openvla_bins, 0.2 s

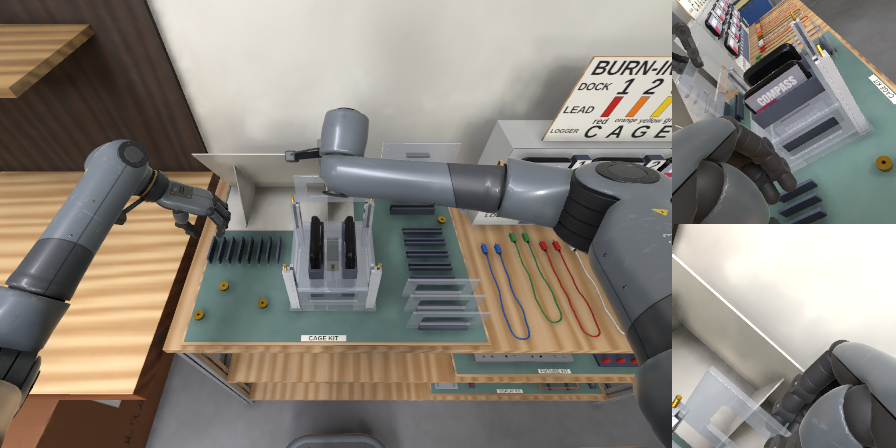R -18 -108 708, -2 60 80, -11 -80 59, 1, tips 17 36 123, 24 54 125, 6 54 124, -13 51 121. L -292 16 705, 0 63 78, -98 14 -11, 33, tips 17 -22 124, 26 -71 124, 6 -71 124, -15 -71 121. Base. Head -1 52. Camera 774, 0 -62 -78

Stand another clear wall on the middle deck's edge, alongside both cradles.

127 129 129 128 129 129 0 128 128 128 128 128 128 128 128 128 128 128 128 128 128 128 128 128 128 87 128 128 128 128 128 128 128 128 128 128 128 128 128 128 128 128 128
